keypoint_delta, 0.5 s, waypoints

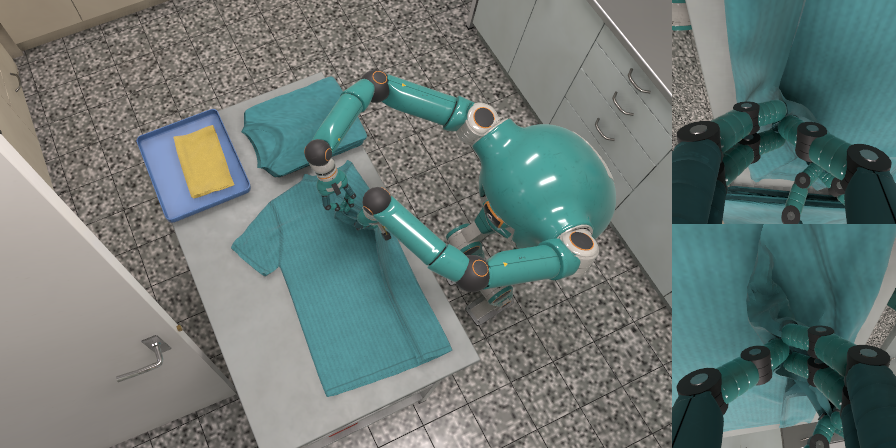R 6 1686 795, 28 93 -25, 87 -14 47, 0, tips 0 -5 143, 12 6 145, -12 6 145. L 85 1657 731, -2 98 18, -91 6 -42, 0, tips 0 4 142, 12 -6 145, -12 -6 144. Base. Camera 1794, -1 92 40, 100 1 0

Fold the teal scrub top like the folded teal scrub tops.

R537466517477507510486508513t500511494i500491496m500491496 L525491511498500498498500498t500490495i500509496m500507497
